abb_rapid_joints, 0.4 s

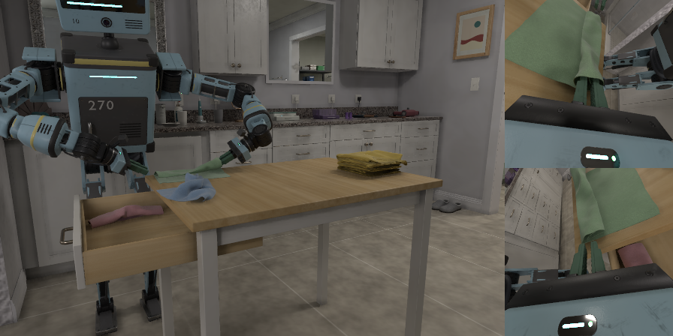R joints 93 31 -103 101 126 -26 132, 384 52 792, -20 85 -49, 93 0 -38, 9. L joints 80 72 -86 86 146 -73 89, 385 341 793, -20 -85 -49, -92 0 38, 8. Torso joints 406. Base. Camera 1630 -150 1017, -87 45 -18, 46 89 -1
T_ROB_R: MoveAbsJ [92.9,30.7,-103.1,100.7,126.5,-25.7,131.9], vmax, fine, tool0;
T_ROB_R: g_MoveTo 9.4;
T_ROB_L: MoveAbsJ [79.9,72.2,-86.0,85.8,145.7,-72.9,88.7], vmax, fine, tool0;
T_ROB_L: g_MoveTo 8.2;
Set_torso [406.1];
Set_base [0.0,0.0,0.0];

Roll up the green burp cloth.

T_ROB_R: MoveAbsJ [98.2,33.8,-108.5,107.7,118.2,-17.6,134.3], vmax, fine, tool0;
T_ROB_R: g_MoveTo 9.7;
T_ROB_L: MoveAbsJ [78.4,76.8,-83.7,89.6,146.2,-69.0,80.6], vmax, fine, tool0;
T_ROB_L: g_MoveTo 9.1;
Set_base [0.0,0.2,0.0];
